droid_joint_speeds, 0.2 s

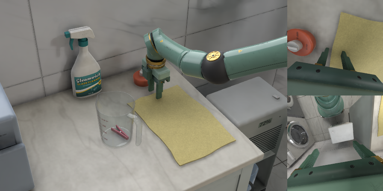R joints 126 12 -98 103 -93 100 -124, 377 6 1135, 0 0 -100, 0 100 0, 110. L joints 55 53 -53 59 97 -95 121, 511 502 822, 0 -1 -100, -100 -4 0, 40. Torso joints 340. Camera -478 1116 1750, 67 -39 -63, -49 -87 1

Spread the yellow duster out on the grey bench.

[0.00, 0.00, 0.00, -0.01, 0.00, 0.00, 0.00, 0.00, -0.03, -0.08, -0.01, -0.13, -0.07, 0.11, -0.11, 0.64, 0.000]
